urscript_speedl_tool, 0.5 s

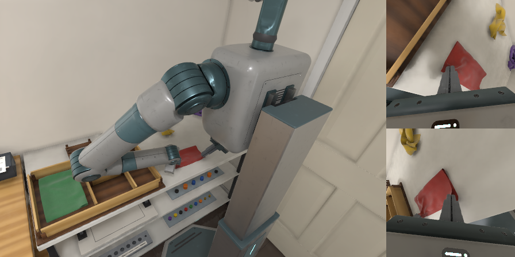R 168 837 975, -57 81 16, 81 58 -9, 2. L -11 835 857, 4 81 58, 13 -58 80, 2. Base. Camera 855, 7 56 83, 99 -12 0

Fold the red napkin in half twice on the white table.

speedl(in_tool([0.000, 0.002, 0.000, 0.00, 0.00, 0.00]), a=5) # right
rq_move(248) # right
speedl(in_tool([-0.002, -0.003, -0.003, 0.00, 0.00, 0.00]), a=5) # left
rq_move(248) # left
set_base([0.000, 0.000, 0.000])
